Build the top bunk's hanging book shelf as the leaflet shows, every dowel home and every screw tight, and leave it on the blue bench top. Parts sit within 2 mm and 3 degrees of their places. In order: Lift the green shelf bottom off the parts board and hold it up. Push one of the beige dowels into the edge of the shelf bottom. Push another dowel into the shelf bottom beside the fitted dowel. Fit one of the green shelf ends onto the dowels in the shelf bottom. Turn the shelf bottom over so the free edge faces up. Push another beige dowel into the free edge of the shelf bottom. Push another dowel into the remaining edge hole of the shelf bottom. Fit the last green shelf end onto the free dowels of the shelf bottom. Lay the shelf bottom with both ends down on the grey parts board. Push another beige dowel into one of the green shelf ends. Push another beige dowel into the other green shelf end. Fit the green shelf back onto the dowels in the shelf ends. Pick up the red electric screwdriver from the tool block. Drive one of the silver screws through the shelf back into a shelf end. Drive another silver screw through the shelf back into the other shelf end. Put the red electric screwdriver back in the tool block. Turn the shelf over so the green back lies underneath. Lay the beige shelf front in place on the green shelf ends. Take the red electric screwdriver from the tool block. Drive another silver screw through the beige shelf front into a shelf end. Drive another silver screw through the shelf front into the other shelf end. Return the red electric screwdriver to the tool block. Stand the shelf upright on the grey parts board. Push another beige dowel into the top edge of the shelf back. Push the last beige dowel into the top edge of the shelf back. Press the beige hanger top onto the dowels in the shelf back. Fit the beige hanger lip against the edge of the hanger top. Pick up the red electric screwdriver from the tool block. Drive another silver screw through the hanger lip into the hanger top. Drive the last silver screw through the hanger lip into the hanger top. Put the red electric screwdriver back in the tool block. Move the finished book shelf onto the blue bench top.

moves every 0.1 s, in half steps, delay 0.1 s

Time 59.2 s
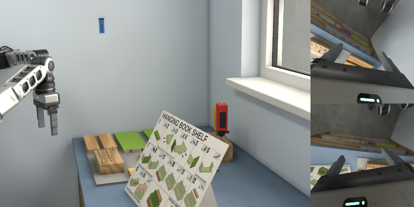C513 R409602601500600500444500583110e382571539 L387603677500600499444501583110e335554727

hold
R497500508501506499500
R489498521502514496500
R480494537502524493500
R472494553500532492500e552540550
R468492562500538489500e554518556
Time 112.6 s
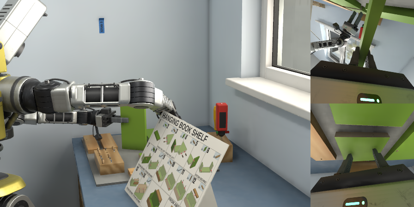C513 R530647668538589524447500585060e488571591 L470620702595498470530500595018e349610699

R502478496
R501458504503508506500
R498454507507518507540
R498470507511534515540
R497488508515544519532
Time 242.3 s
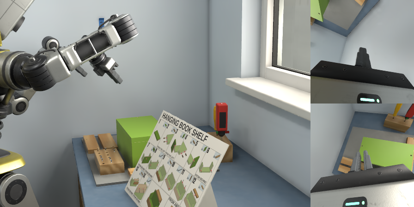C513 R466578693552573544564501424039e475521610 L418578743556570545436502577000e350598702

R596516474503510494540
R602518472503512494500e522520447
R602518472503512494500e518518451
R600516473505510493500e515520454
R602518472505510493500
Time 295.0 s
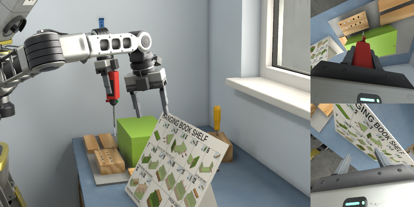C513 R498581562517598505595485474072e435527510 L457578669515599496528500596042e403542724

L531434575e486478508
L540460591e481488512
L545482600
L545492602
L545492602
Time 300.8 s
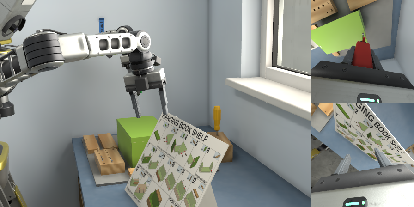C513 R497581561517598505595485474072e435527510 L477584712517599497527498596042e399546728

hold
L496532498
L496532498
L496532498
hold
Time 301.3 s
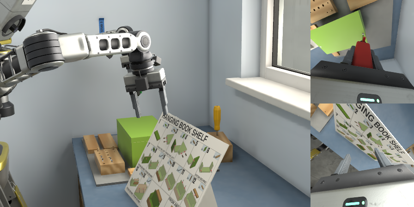C513 R497581561517598505595485474072e435527510 L477584712517599497527498596042e399546728

L496532498
L496532498
L496534498
hold
hold
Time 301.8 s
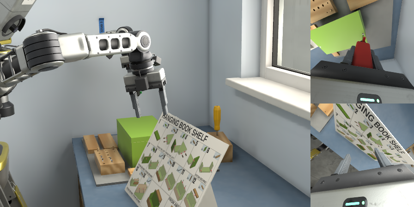C513 R497580561517598505595485474072e435527510 L477585712517599497526498596042e399546728

L497534500
hold
L496534498
hold
hold
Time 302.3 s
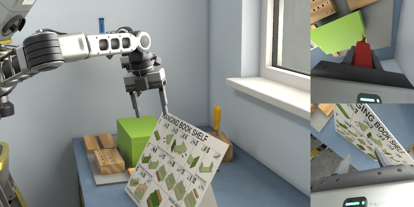C513 R497581561517598505595485474072e435527510 L477585712517599497526498596042e399546728

hold
hold
L497532500498504510500
hold
L496534498
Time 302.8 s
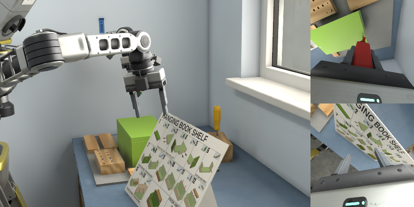C513 R497581561517598505595485474072e435527510 L477585712516599497526499596042e400546727

hold
hold
hold
L497534500
L496534498
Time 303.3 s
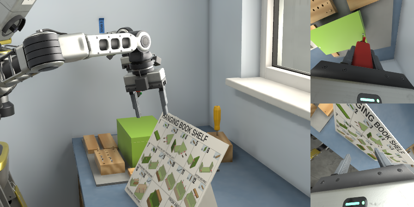C513 R497580561517598505595485474072e435527510 L477585712516599497526498596042e400547727

L496536498
hold
hold
hold
L497536500
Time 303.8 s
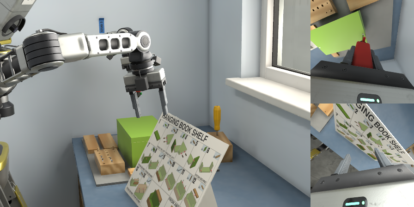C513 R497581561517598505595485474072e435527510 L477586712516599497526498596042e400547727

hold
L496538498
hold
hold
hold
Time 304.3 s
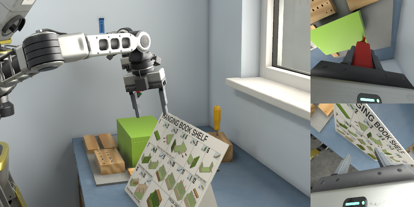C513 R497580561517598505595485474072e435527510 L477586712516599498526498597042e400547727

L497538500
hold
L496540498
hold
hold
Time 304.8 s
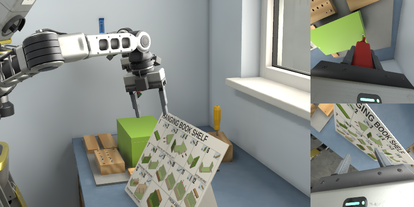C513 R497580561517598505595485474072e435527510 L477586712516599498526498597042e399547728

L497540500
hold
hold
L496540498
hold
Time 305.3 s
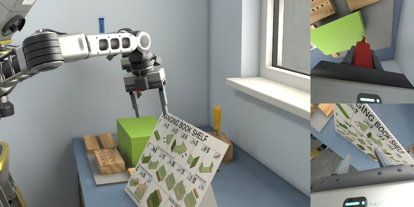C513 R497580561517598505595485474072e435527510 L477587712516599497526498597042e399547728

L497540500
L497540500
hold
L496542498
hold
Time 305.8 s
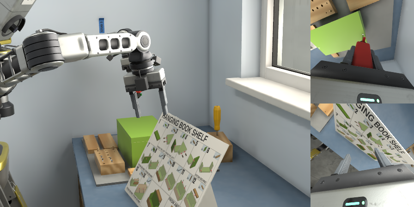C513 R497580561517598505595485474072e435527510 L477587712516599497526498597042e399547728

hold
L497542500
hold
hold
L499544499
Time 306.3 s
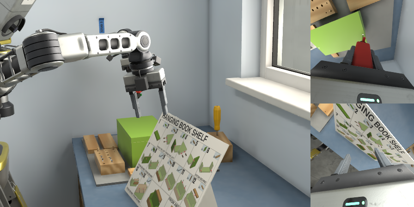C513 R497580561517598505595485474072e435527510 L477587713516599497526498597042e399547728

hold
hold
L497544500
hold
L497546500
hold
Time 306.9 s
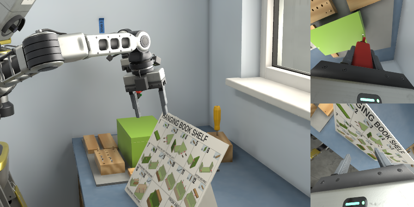C513 R497580561517598505595485474072e435527510 L477587712516599497525498597042e399548728

hold
L499548499
hold
hold
L497548500
hold
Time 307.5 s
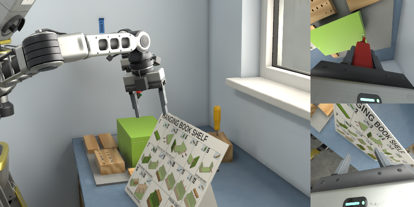C513 R497580561517598505595485474072e435527510 L477587712516599498526498597042e399548728

L497548500497504508500
hold
hold
hold
hold
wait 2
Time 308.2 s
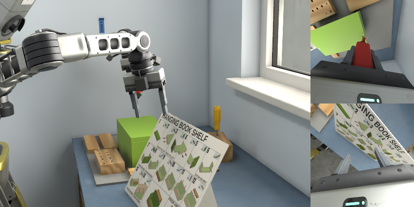C513 R497580561517598505595485474072e435527510 L476587712516599498526498596042e399548728

hold
hold
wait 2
L501534499497504506500
L504520499
L506506497497504503500
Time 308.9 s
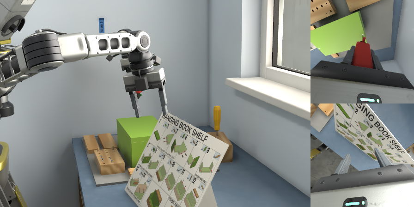C513 R497581561517598505595485474072e435527510 L477587713515599497526498597042e400547727

L504494496497504500500
L504480496497504497500
L502466493
L497460479497510497500
L487464463497520500500
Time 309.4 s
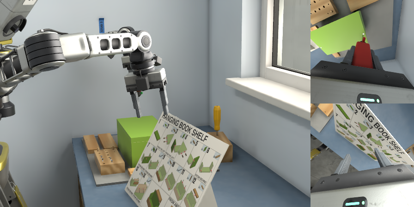C513 R498580562517598505595485474072e435527510 L477583711515599496529500596042e401546727

L480478431494532500500e501490499
L473494408494544500500e501496499
L467502397493550501500e509506495
L468502394493552501500e513508491
L468502394493554501500e518508487
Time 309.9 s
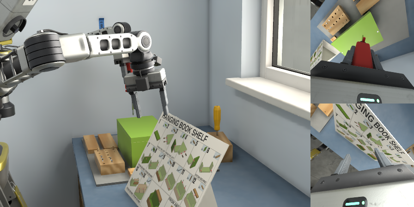C513 R498580562517598505595485474072e435527510 L471579690511598486561504579042e402545726

L466504392493554501500e523506481
L466502392490552501500e529506476
L466502395490552501500e531506472
Re497494500 L466504395492554500500
L466512398492554500500
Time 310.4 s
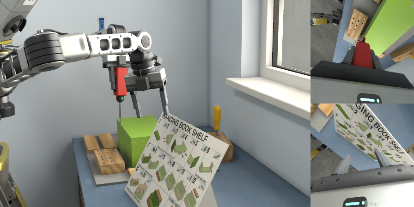C513 R497581562517599505595485474072e435527510 L462581661501597475591509539042e410547719

L471534410490556498500
L476562427489556497500
L484570447487548495500
L487568466487536495500
L492560483493522498500
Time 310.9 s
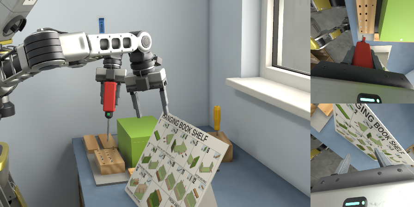C513 R498581562517599505595485474072e435526510 L455594641490594468599508491042e415557712

L497550494497510500500
L500528497
hold
hold
hold
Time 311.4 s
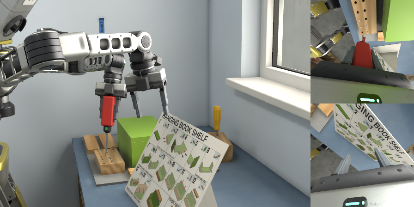C513 R498581562517598505595485474072e435526510 L455603640488594467598507484042e415561712

hold
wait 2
L497512500
L494524500
L492530500
L493526498501500499500
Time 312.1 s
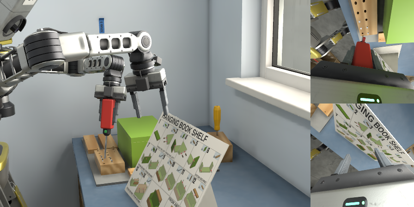C513 R498581562517598505595485474072e435526510 L454607639488594467598507484042e414563712

L496518498
L497512497
L499510499499500501500
R497500503500500500508 L500510500497500503500
R486502523504500502500 L503510506493500504500
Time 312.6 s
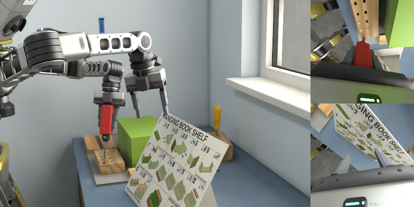C513 R497581562517599505595485474080e435526510 L453611639487594467598508484042e414566712

R475504550510500502500 L505510509490500504500
R463508575514498503500 L507510513488500505500
R455510587517496506500 L505510512488500505500
R451510594520496506500 L507508510488500505500
R451510597520498506500e516492523 L507508510490500507500
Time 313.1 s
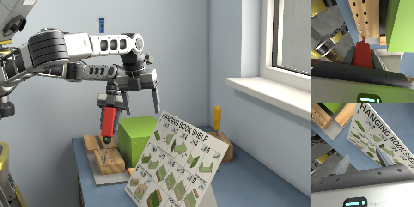C513 R488583581513598518596492475080e438526513 L454614642483589458598511483042e411570714

R451508597520498506500
R451508597520496506500 L500502503499500501522
R451510597520496506500
R451508597520498506500
R451508597520498506500e522494539 L500502500
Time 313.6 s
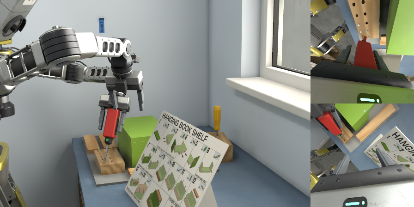C513 R474585608506594535597502477080e444525522 L455615643481587455598512482064e411570714

R451508597520496506500e524494546 L501498501
R451508597520496506500e525498551 L503484506
R452508596520496506500 L507466513
R455510590518498505500 L512446522
R460514580517498504500 L517430528
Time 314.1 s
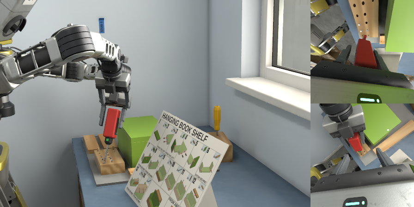C513 R461588634500586550597512480080e451525536 L456608645481587455598512482064e411567714

R475526556513498502500 L517418536501500499500
R490534528 L514416547506502495500e499446514
R498524510 L501436569519502485500
R500508503 L488460590532504476500
L480472603538506470500
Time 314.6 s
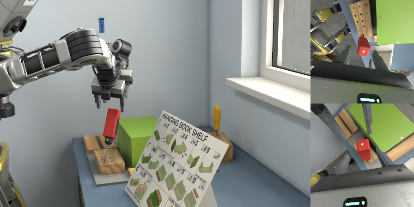C513 R458593642498583555597514482080e453527542 L458590661490594468598504482064e407555721

L479476607541506471500
L480476603541506471500
L483478591536506475500
L487482572528504480500
L492488548518502487500e470488517
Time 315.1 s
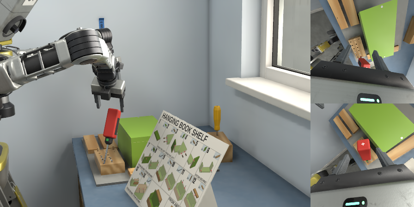C513 R458593642498583555597514482080e453527542 L453584687514599500596486475064e393549732

L496494522510502493500e486490508
Le494492503
L500502500
hold
hold
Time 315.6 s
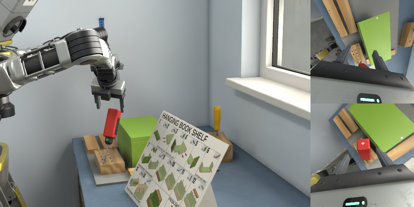C513 R458593642499584555597514482080e453527542 L453583690517598505595485474064e391547733

hold
hold
R501516504499504499500e501492513
R502530509497508497500e503488524
R502536511497510497500
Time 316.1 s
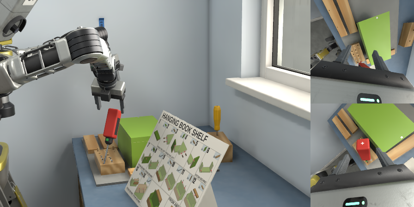C513 R458596643501584554597512479080e454526545 L453583689517598505595485474064e391547733

R501536510497512497500
R501536510497510497500
R502536514499508499500
R503536519
R503536519
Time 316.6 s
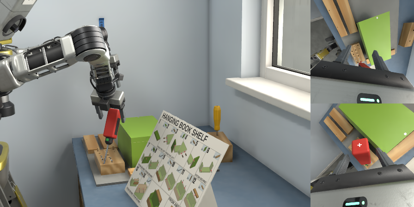C513 R458606646506585552595511471080e455527553 L453583689517598505595485474064e391547733

R503532519
R502528520
R502518511
hold
hold
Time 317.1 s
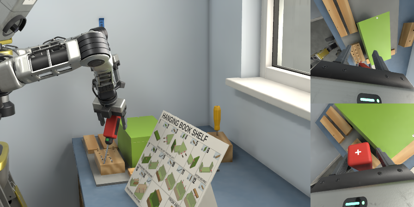C513 R459612650506585552595511471080e457531558 L453583690517598505595485474064e391547733

R500500500499500499460
R500500500499500499460
R500500500500500500460
R500500500500500500460
R500500500500500500490
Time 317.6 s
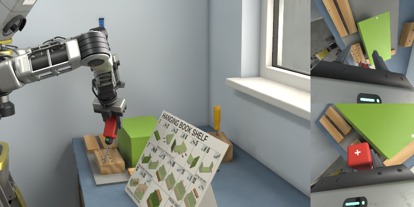C513 R459612650507585552595510471042e457531558 L453583689517598505595485474064e391547733

R500500500500500500490
R500500500500500500490
hold
R499500499501500499500
R495494491507500496500e496490487
R492490483514500492500
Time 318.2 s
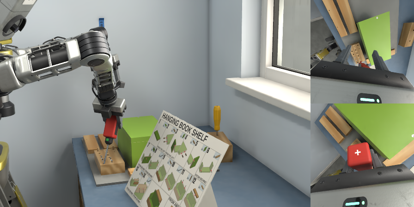C513 R459612650508585553595509471042e456530557 L453583690517598505595485474064e391547733

R487486477520500490500
R485482475520500490500
R488478478519500491500
R491474484514500492500
R492468488510500493500
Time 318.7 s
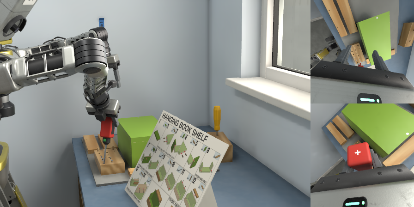C513 R456608644515573566596506472042e456536542 L453583689517598505595485474064e391547733

R495462488509500495500
R505452490507500496500e485472475
R520446490504502496500e482456481
R550446486504508496500e480454478
R580450481504514496500e478458479
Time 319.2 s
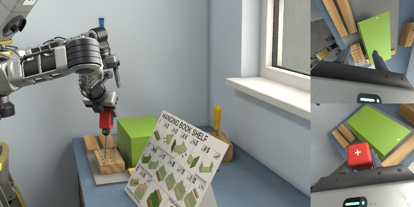C513 R458596641519568571596503471042e452529535 L453583690517598505595485474064e391547733

R593452477504516496500e478458485
R596450477504516496500e482474484
R596450477504518496500e488490481
R596452477504518496500 L502500496
R596450477504516496500 L512500481
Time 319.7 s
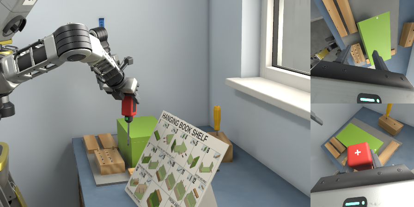C513 R483583635532564570590502457042e448523531 L453583689517598505595485474064e391547733

R594450478504516496500 L527500461
R596450477504516496500 L543500441
R594452476504516496500 L553500427
R594452476504516496500 L556502422
R589454478503516494500 L556500419
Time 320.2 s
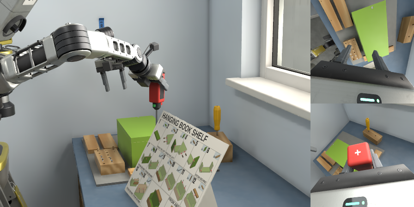C513 R509570628544560566583501444042e449525531 L463583675517599505595485474064e407546721

R573462482502514496500 L556500422
R553472487503510497500 L553500424
R529484493 L544500438
L530500456
L515500478
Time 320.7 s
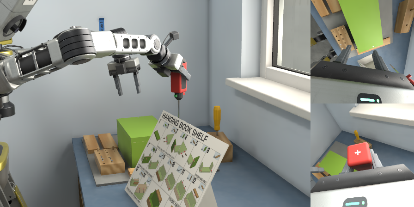C513 R524563625551558564578500437042e450526534 L476584656516599505595485474064e420545705

hold
hold
hold
R499498499
hold
R500496497 B500500502
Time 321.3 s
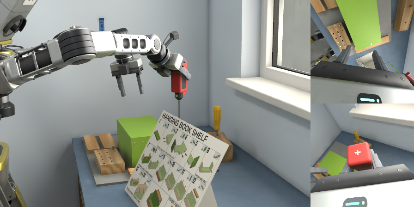C513 R524563625551558564578500437042e450526534 L477584655517598504595485474064e421545704

R499496496 L497500503 B500500504
R499498496500502500500 L497500506500498500500 B500500505
R499500493 L497500506 B500500506
R500498489500502500500 L498500504 B500500507
R502498485500502500500 L498498504 B500500508
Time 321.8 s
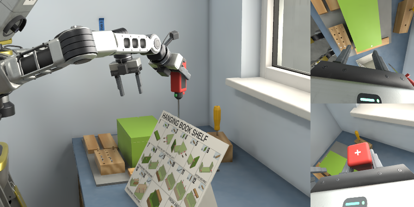C513 R523563626551558564578500438042e451526534 L476584658517598505596485476064e418545706

R501498483500504500500e495494491 L497498506500498500500 B500500510
R502498482e493492490 L497500506 B500500511
R501498480500504500500 L497500506 B500500512
R502498476500504500500 L498500504 B500500513
R503498473500504500500 L498500504500498500500 B500500515
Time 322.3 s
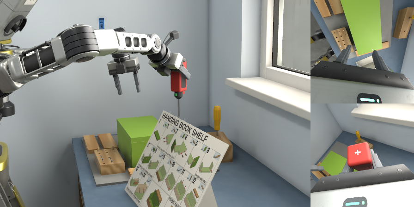C513 R523563628550558564579500438042e453525535 L473584664517598506597485481064e413545710

R503498470500504500500 L497500506 B500500516
R501498469500506500500 B500500517
R503498465500506500500 L497500503 B500500518
R503498462500506500500 L497500503 B500500519
R504500461500508500500 B500500519
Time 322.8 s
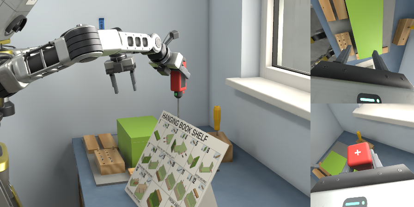C513 R523563630549558565580500440042e455525535 L469584673516598507598485489064e406546714

R503498459500508500500 L497498503500498500500 B500500520
R502498458500508500500 L497498503 B500500521
R505498455500508500500 L498498504 B500500522
R506498454500508500500 B500500523
R505498452500508500500e483500470 L499500501 B500500523
